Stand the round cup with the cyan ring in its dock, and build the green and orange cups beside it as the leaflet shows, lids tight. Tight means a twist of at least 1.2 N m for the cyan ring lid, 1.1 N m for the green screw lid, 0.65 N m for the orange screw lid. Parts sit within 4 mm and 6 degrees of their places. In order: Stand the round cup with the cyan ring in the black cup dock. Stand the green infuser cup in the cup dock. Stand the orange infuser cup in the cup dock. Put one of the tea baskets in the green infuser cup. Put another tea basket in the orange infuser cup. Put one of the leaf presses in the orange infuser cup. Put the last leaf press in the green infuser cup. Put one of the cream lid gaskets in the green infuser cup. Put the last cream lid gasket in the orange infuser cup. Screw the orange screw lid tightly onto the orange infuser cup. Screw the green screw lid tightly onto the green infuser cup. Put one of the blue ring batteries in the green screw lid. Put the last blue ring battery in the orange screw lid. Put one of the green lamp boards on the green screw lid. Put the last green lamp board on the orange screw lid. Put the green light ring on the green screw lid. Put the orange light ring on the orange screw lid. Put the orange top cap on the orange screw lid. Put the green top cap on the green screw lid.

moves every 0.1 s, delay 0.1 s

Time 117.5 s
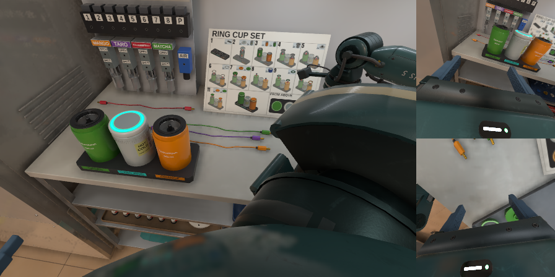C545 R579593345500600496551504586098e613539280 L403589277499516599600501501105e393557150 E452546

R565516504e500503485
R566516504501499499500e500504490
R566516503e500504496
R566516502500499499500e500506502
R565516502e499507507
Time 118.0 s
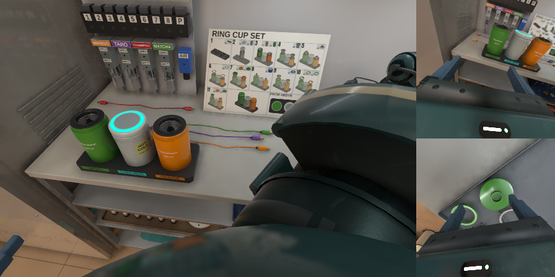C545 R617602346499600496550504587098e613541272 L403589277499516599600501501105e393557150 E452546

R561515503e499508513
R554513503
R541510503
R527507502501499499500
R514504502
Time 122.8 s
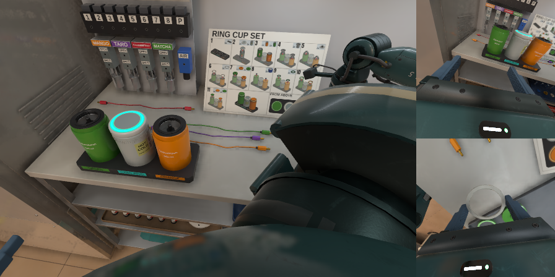C545 R576591346498600497549503587083e613539278 L403589277499516599600501501105e393557150 E452546

R434482499501500502500e493500540
R436482499e489500545
R436483499e485499552
R437484498500500501500e478499555
R437485498500500502500
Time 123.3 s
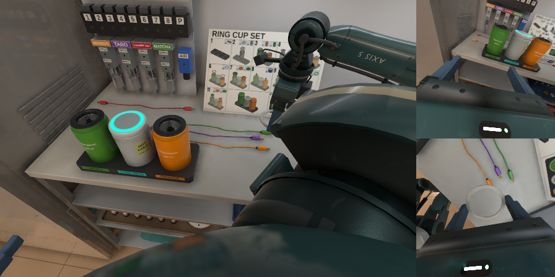C545 R539581346496600499549503587083e606538306 L403589277499516599600501501105e393557150 E452546

R436486498
R435487499501500502500
R434489499
R435490500
R434491500
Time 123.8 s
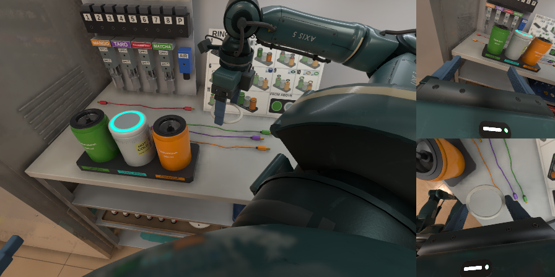C545 R508575345494600499549503587083e588537330 L403589277499516599600501501105e393557150 E452546

R434491500501500502500
R434490498e437495528
R434490498e436493522
R434492498e435491515
R434496499501500502500e437493509
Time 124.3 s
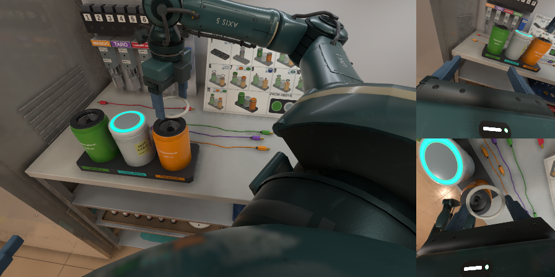C545 R470570345493600500549504587083e548534349 L403589277499516599600501501105e393557150 E452546

R435499500e440498504
R436502500e439497498
R436506499
R437507500
R444507500501499502500
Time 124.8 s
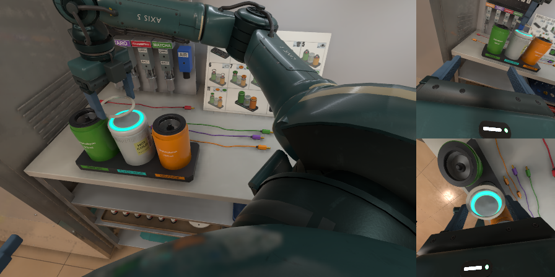C545 R440570344492600500549504587083e522532349 L403588277499516599600500501105e393556150 E452546

R454509501
R467508502
R478506502
R490504502
hold
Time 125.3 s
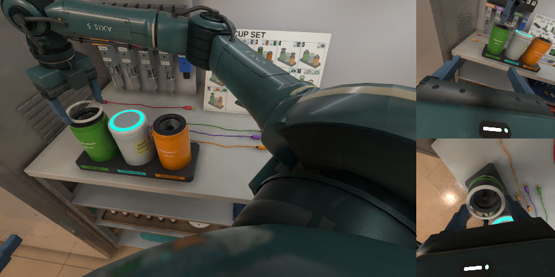C545 R421574344491600501549504587083e502532343 L403588277499516599600501501105e393556150 E452546

hold
hold
R500500500
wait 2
R500504501
R499508501
R499509501
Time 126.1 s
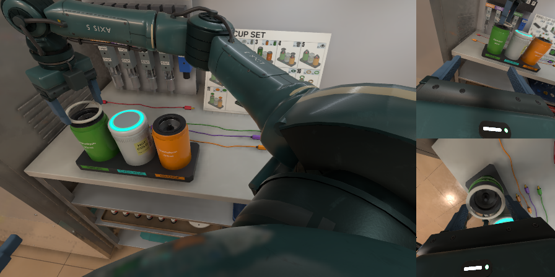C545 R421575344490600501548504587083e501533342 L403588277499516599600501501105e393556150 E452546

R499507501
R498505502500500499500
R496504502499500498500
R498504501497500495500
R500504499496500492500
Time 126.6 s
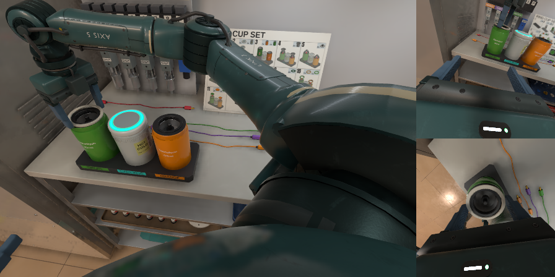C545 R420578345492600500549504587083e500534342 L403588277499516599600501501105e393556150 E452546

R501504499497500494500
hold
hold
R501504500499500499514
R501503499499500499509
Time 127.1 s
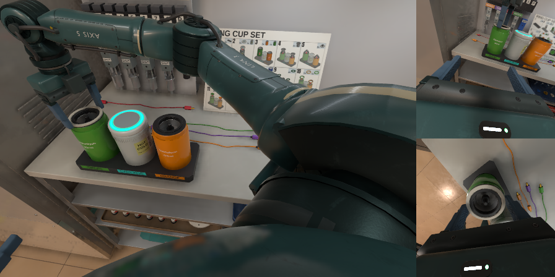C545 R419578345499600497549503587083e496534339 L403588277499516599600501501105e393556150 E452546

hold
hold
R501502501
R500494501
R500484500
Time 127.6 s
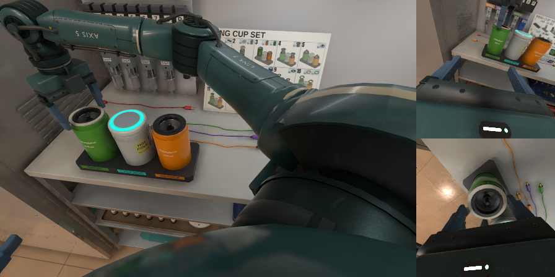C545 R420578345500600496549503587092e495533339 L403588277499516599600501501105e393556150 E452546

R500479499
R501482499
R500490500
hold
R500500500
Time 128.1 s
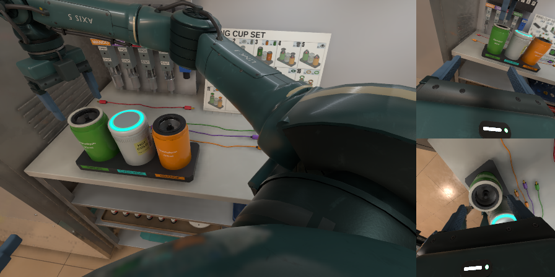C545 R420571345500600496549504587092e495530338 L403588277499516599600501501105e393556150 E452546

hold
B499499500
B496497500
B490491500
B482485500
B474479500
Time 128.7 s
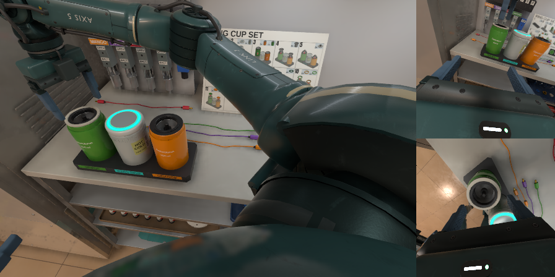C545 R420571345500600496549504587092e494530338 L403589277499516599600500501105e393556150 E452546

B468474500
B463469500
B459466500
B457464500
B456464500
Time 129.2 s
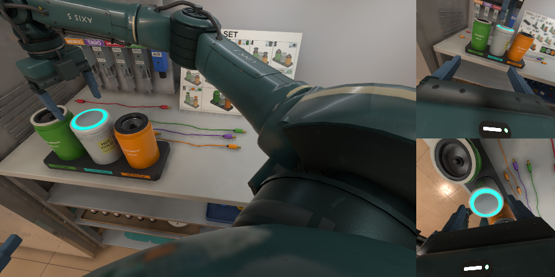C545 R420571345500600496549504587092e492530338 L403588277499516599600501501105e390556150 E452546

B457464499
B459466499
B463469500
B467473500
B473477500
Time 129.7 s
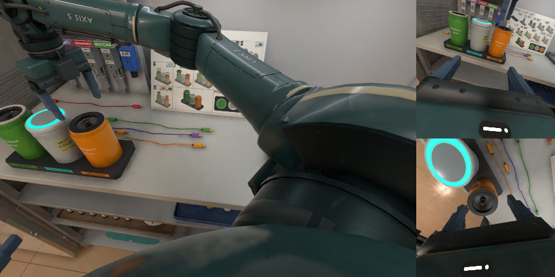C545 R420570345500600496549504587092e495530338 L403588277499516599600501501105e393556150 E452546

B480483500
B487489500
hold
hold
hold
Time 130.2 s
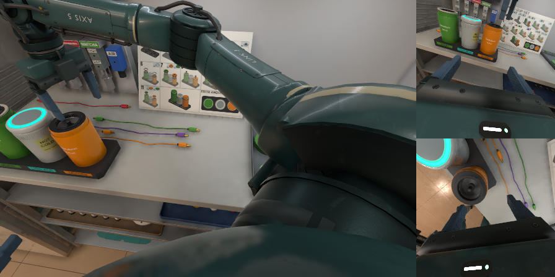C545 R420570345500600496549504587092e495530339 L403588277499516599600501501105e393556150 E452546

hold
hold
hold
hold
R515503500500500500506
